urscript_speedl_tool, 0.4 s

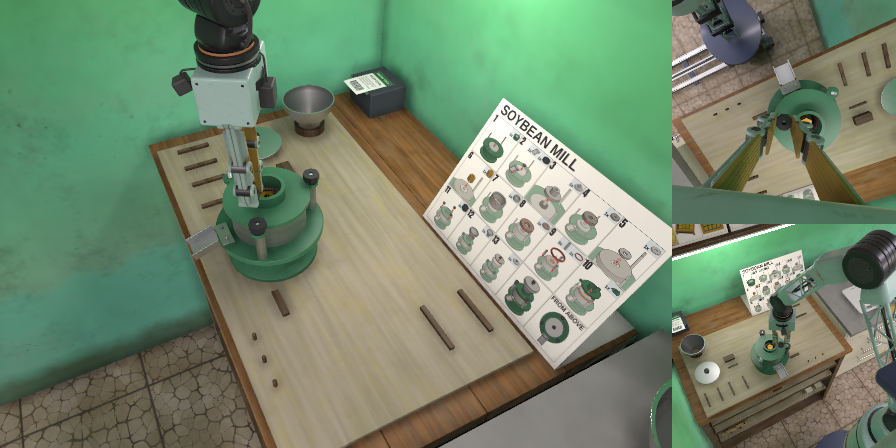R -148 607 676, 1 100 -2, 9 2 100, 29. Base. Camera 835, 0 72 70, 100 0 0

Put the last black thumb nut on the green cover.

speedl(in_tool([0.103, 0.168, 0.006, 0.00, -0.02, -1.23]), a=5)
rq_move(233)
set_base([0.000, 0.000, 0.000])
